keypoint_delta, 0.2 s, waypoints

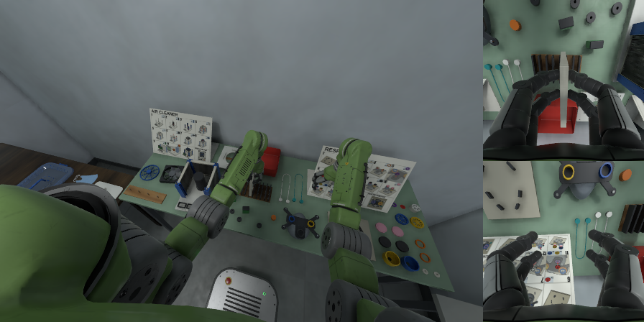R 386 678 380, 0 100 0, -96 0 27, 78, tips 18 -47 146, 18 47 147, -18 47 147, -18 -47 147. L 52 699 442, 0 100 0, -97 0 26, 6, tips 19 11 146, 18 -11 146, -18 -10 146, -18 12 145. Base. Head 16 52. Camera 888, 0 79 62, 100 0 0

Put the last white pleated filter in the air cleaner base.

R499500500497500501505500499t500500501i500500500m500500500r500500500 L500460500506500499494500501t500480490i500529484m500530483r500470484 B500500500 E499500
